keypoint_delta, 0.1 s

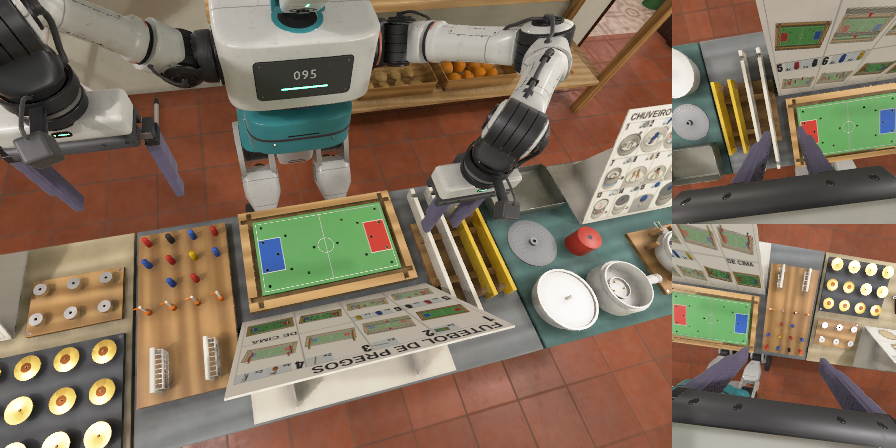R -269 454 273, 0 100 0, -97 0 -23, 128. L 252 574 310, -1 100 0, -97 0 -23, 48. Base. Camera 747, 7 89 46, 100 -8 0

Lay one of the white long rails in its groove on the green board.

R500500500 L524527496509500500493500497
